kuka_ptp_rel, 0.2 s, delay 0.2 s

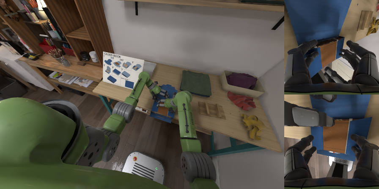R joints -16 -23 83 41 45 -102 136, 524 -11 69, 21 30 -93, 7 -95 -29, 97, tips 18 -55 147, 18 58 146, -18 66 145, -18 -54 147. L joints -1 13 52 29 78 -112 130, 594 23 75, 0 -67 -75, 1 -75 67, 76, tips 18 46 147, 18 -46 147, -18 -46 147, -18 45 147. Torso joints 717. Base. Camera 102 26 737, 57 21 -79, 34 -94 0

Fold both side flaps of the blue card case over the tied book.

R: PTP_REL {A1 -3.40, A2 -1.64, A3 -0.37, A4 2.12, A5 -7.01, A6 2.36, A7 2.62}
R: GRIP(100.4)
R: SET_middle({middle_x 0.0, middle_y -4.9, middle_z 1.9})
L: PTP_REL {A1 0.00, A2 -0.06, A3 0.05, A4 0.03, A5 0.01, A6 -0.02, A7 0.01}
L: GRIP(76.3)
